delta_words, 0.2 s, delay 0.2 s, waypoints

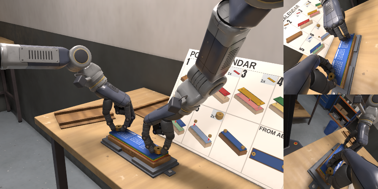R 39 387 670, 0 100 0, -84 0 54, 15, tips 15 31 124, 23 60 125, 6 63 125, -9 40 63, -21 39 57. L -75 386 804, 0 100 0, -100 0 3, 15, tips 16 -32 124, 24 -61 125, 6 -63 125, -10 -40 64, -21 -39 57. Base. Camera 441, 0 33 94, 100 1 0

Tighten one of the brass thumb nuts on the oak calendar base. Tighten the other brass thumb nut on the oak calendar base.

R right 1 up 1 away 2 cw 39 close 15t502518494i499491497m500488495r500500495l500501496 L up 2 near 1 cw 39 close 15t500487496i499507498m500507498r500500495l500500497 B500500500
